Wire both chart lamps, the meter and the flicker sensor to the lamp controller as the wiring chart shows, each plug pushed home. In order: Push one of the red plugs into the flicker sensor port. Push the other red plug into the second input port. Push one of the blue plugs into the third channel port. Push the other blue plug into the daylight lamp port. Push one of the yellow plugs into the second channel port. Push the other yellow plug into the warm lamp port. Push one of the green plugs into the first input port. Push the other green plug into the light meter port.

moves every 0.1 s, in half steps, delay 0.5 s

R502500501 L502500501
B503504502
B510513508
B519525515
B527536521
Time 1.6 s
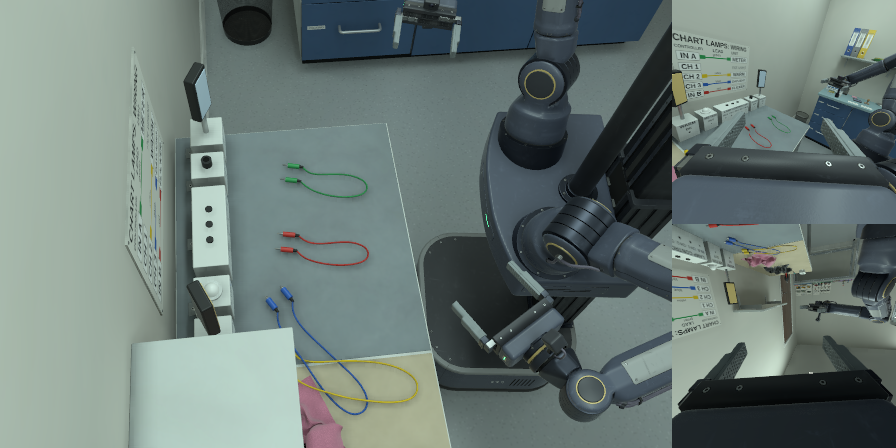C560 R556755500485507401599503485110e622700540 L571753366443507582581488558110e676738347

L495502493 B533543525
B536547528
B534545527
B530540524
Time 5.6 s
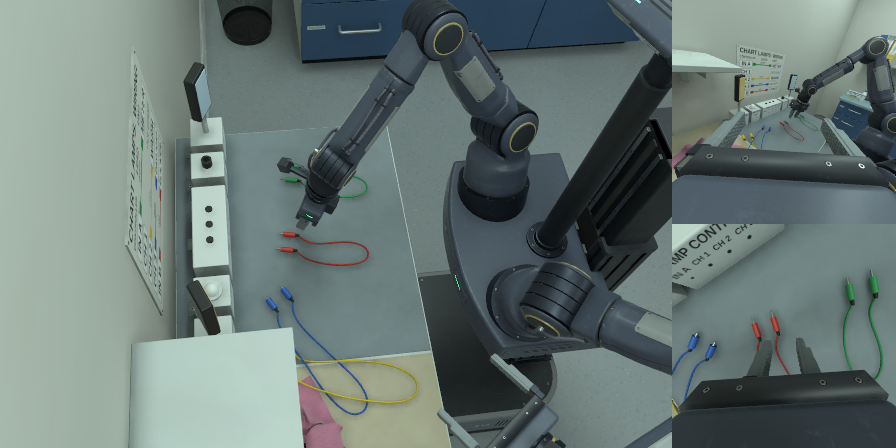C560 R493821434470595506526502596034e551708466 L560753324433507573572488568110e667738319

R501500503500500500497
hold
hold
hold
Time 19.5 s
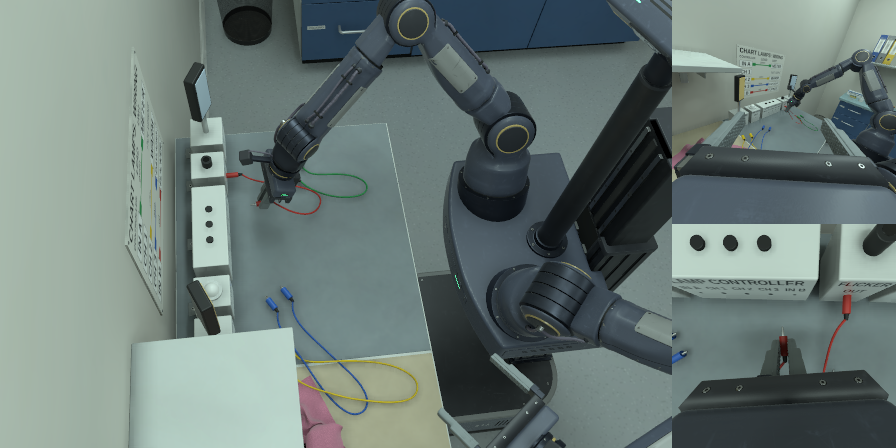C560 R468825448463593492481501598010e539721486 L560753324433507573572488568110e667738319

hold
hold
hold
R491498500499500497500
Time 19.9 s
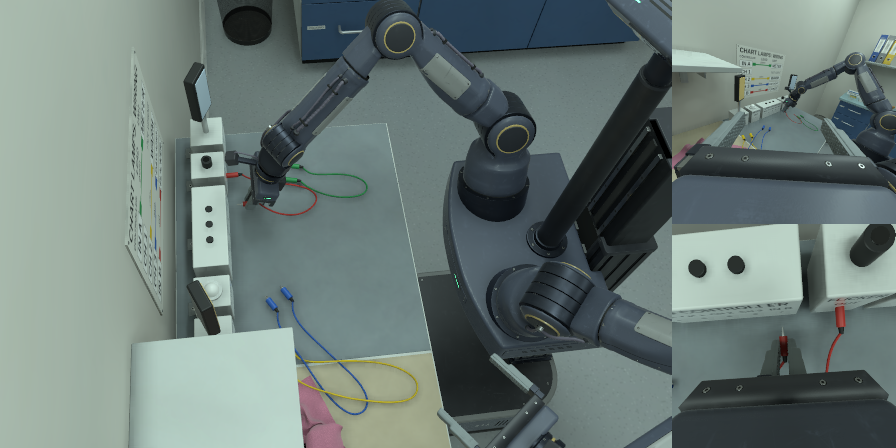C560 R462828449463593495487500599010e536724483 L560753324433507573572488568110e667738319

R481500498501500494500
R480500499
R485498499
R489498499
R492498498
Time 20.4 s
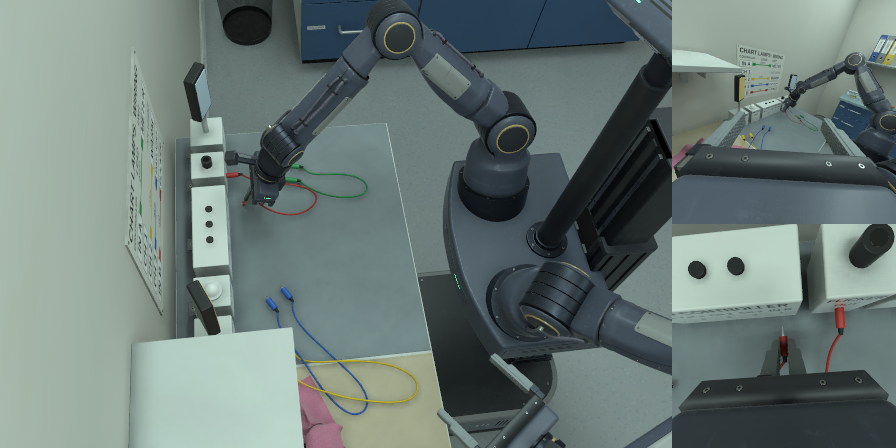C560 R461828449464593495487500599010e535724483 L560753324433507573573488568110e667738319

R491498500
R489498499
R487498498
R487498498
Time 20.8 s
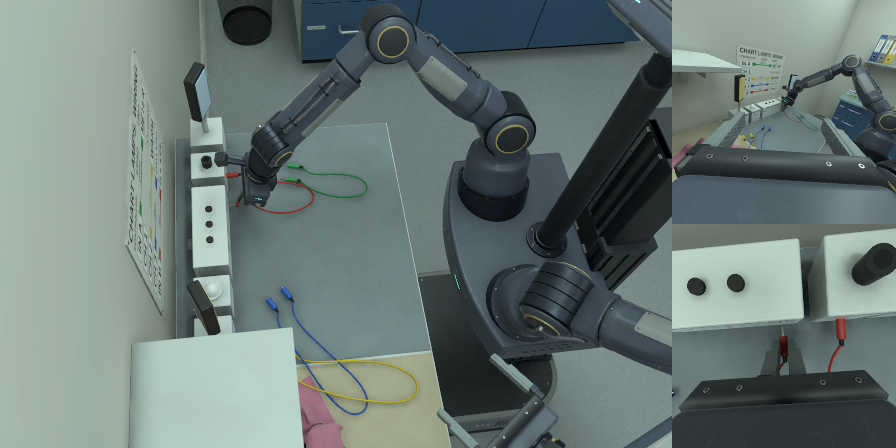C560 R458828448465594496487500599010e533727483 L560753324433507573572488568110e667738319

R485500499
R485498499
R481498498
R479498499
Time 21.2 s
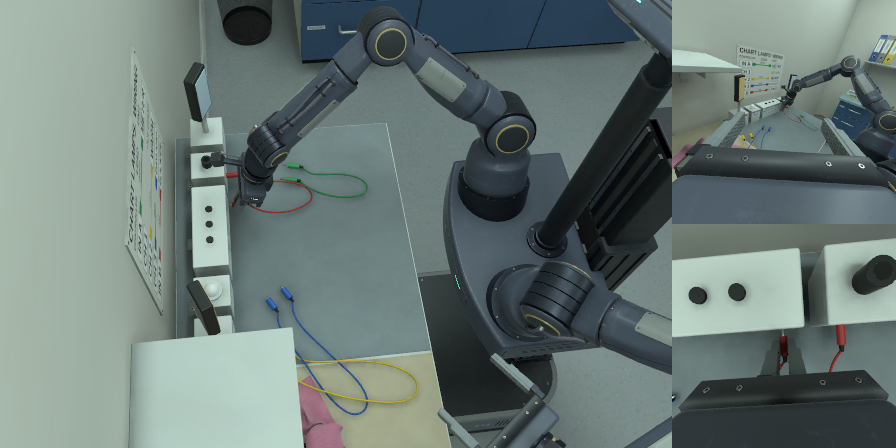C560 R456828448466594496487500599010e532729483 L560753324433507574573488568110e667738319

R479498499
R487500498
R496500500
R502500501
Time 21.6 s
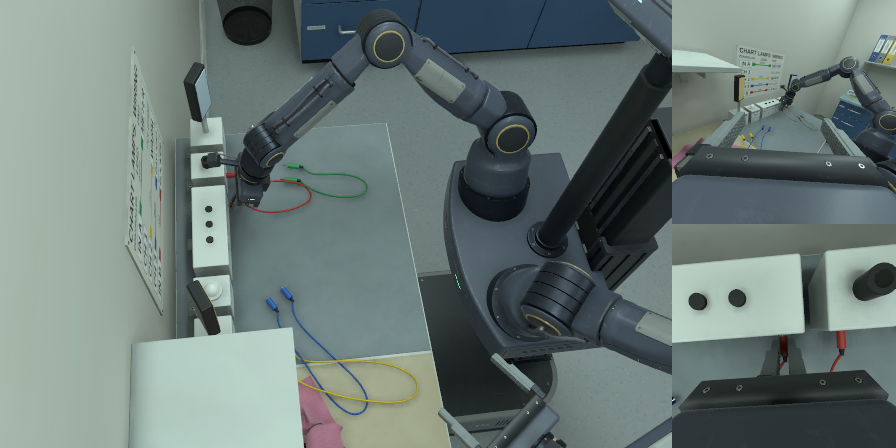C560 R455828448467594496487500599010e531730483 L560753324433507574573488568110e667738319

R504500500
hold
hold
R504500500498498499522
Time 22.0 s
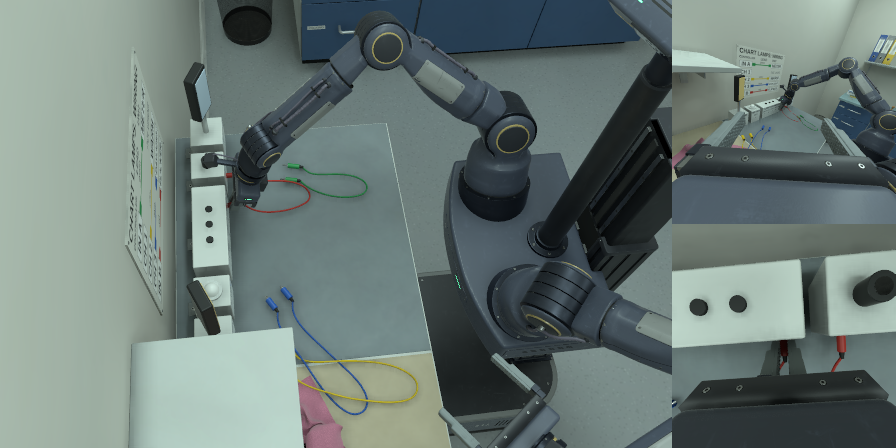C560 R454828448467594496487500599010e531731482 L560753324433507573573488568110e667738319

hold
hold
hold
hold
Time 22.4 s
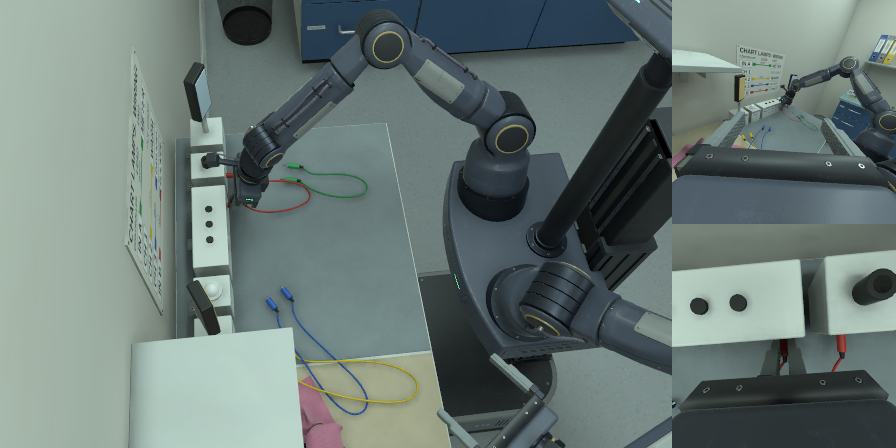C560 R454828448465594496488500599010e531730482 L560753324433507573572488568110e667738319

R501498503
hold
hold
hold
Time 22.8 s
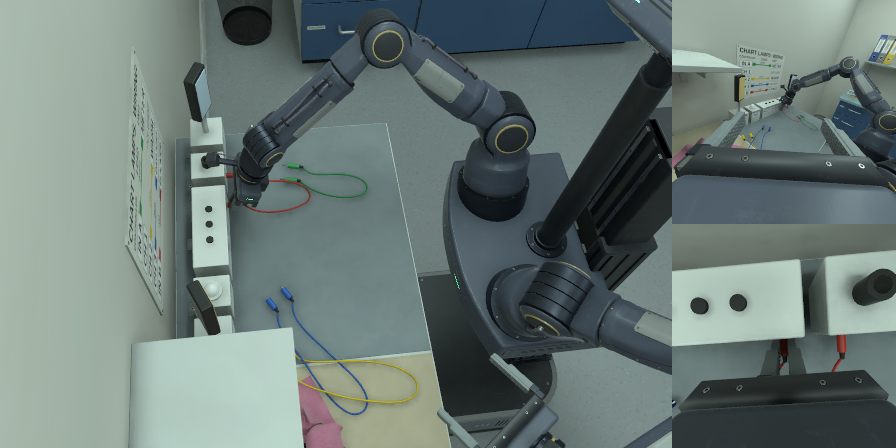C560 R454828448465594495487500599020e531730483 L560753324433507573573488568110e667738319

R513478502
R526456501500502500500
R541438493499508502500
R552436476500518500500
R555456442500536500500
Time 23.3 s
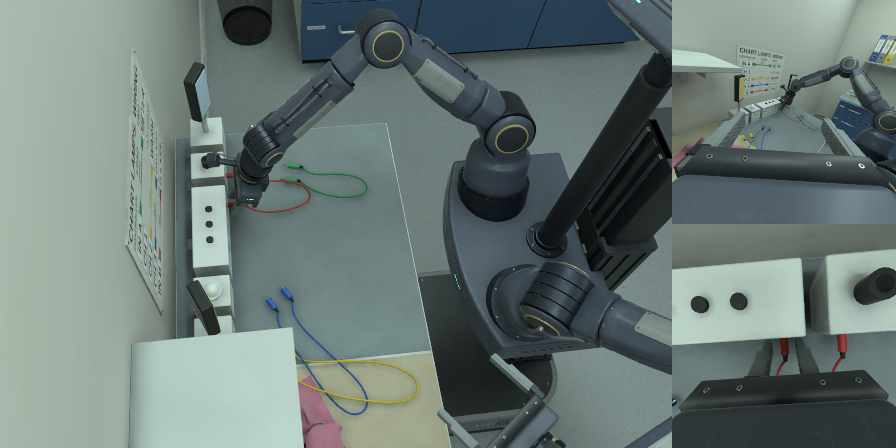C560 R454828448466594495487500599032e531730483 L560753324433507573573488568110e667738319

R553482412500552500500e517474408
R552500396502562501500e509490389
R552502392501566503500e509500380
R551502394501564503500e510512383
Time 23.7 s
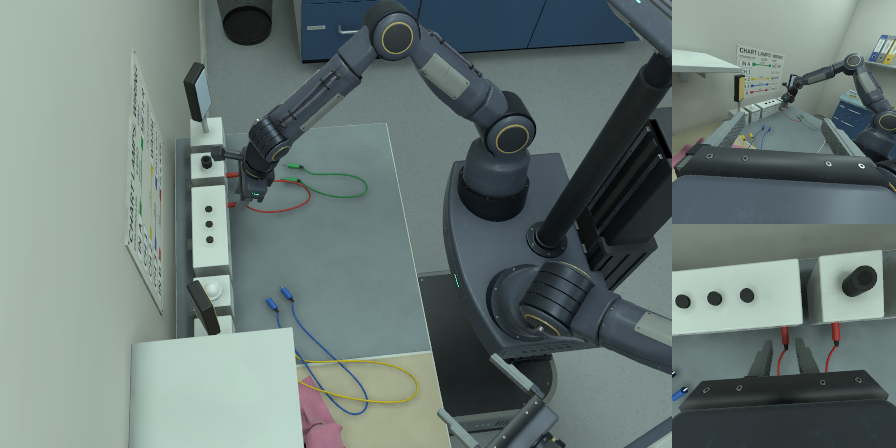C560 R460819447465594496491501600032e538721482 L560753324433507574573488568110e667738319

R552504392501566503500
R551506398501562503500
R548508405499556502500
R543516421500542500500
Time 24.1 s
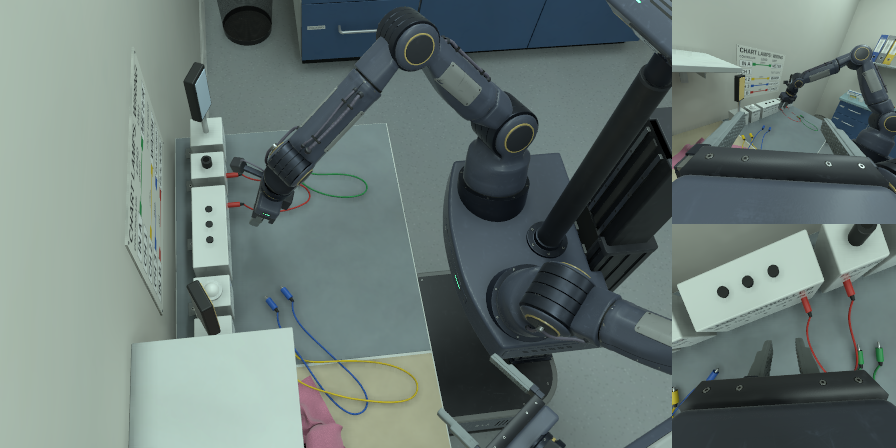C560 R471815428466593510527500596032e541717461 L560753324433507573572488568110e667737319

R535524437500530500500
R526524459500518500500
R520520472500510500500
R511510487
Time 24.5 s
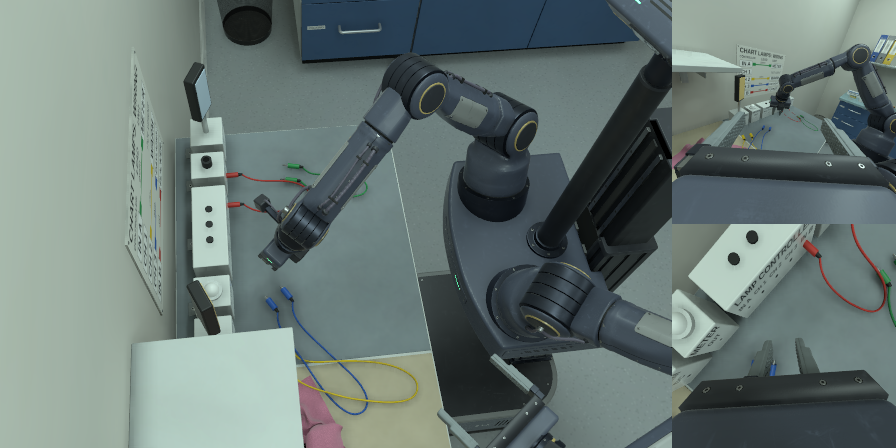C560 R481817406472593525567500574032e544723438 L560753324433507573572488568110e667737319

R504504495
hold
hold
hold
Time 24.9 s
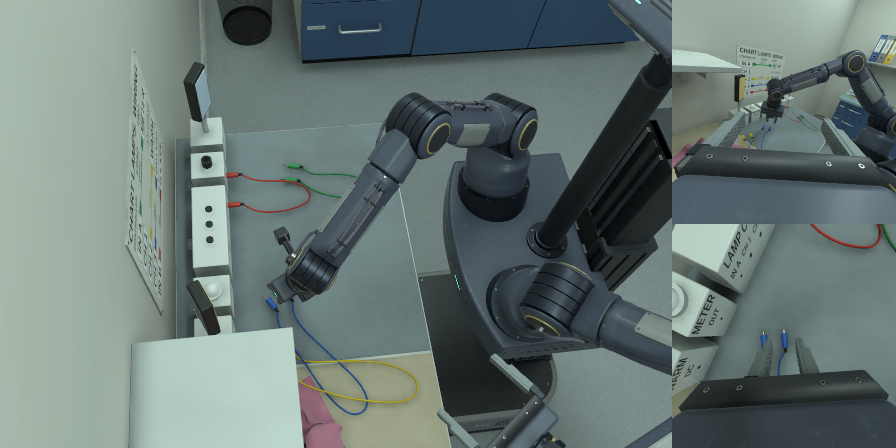C560 R488822393478593530581500559032e545729428 L560753324433507573572488568110e667737320

R499514506500498500500
R497530512500496500500
R494542517500494500500
R494542517497494501500
R496536513
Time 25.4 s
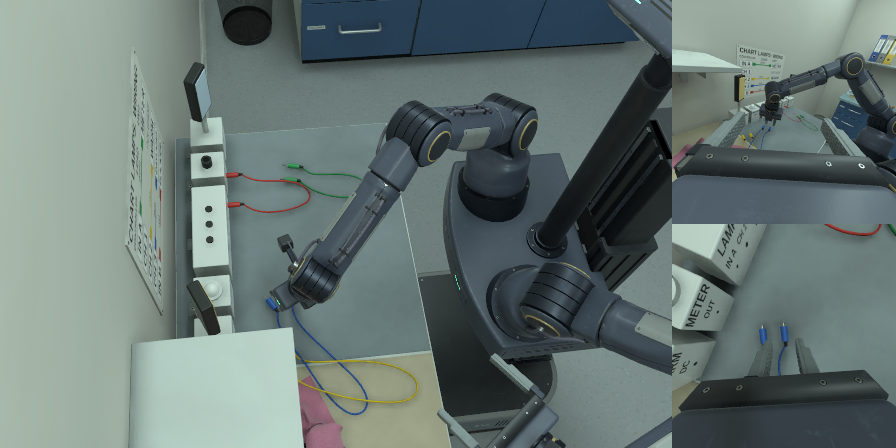C560 R488822393478593530581500559032e545730428 L560753324433507573573488568110e667737319

R498526508500498500500
R498518504
R498512504
R500506504
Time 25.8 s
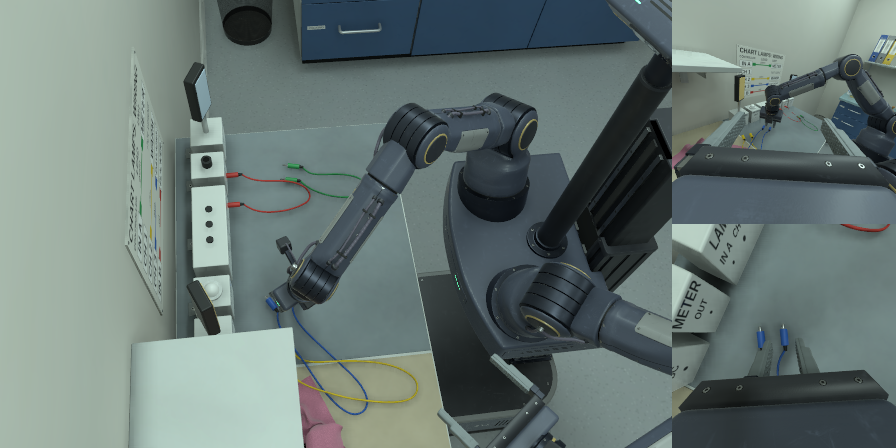C560 R487829395477593530579500561032e543732428 L560753324433507573573488568110e667737319

hold
hold
R503500504500500500468
hold
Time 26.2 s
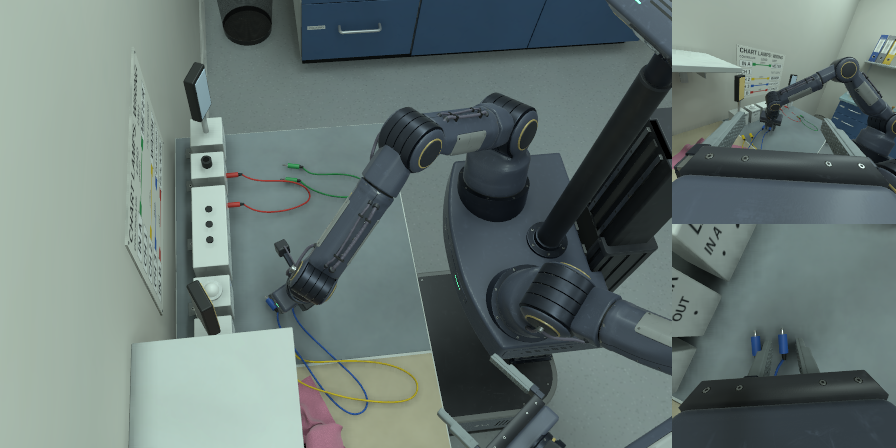C560 R486834396477593529578500562032e542735427 L560753324433507573573488568110e667737319

hold
hold
hold
hold
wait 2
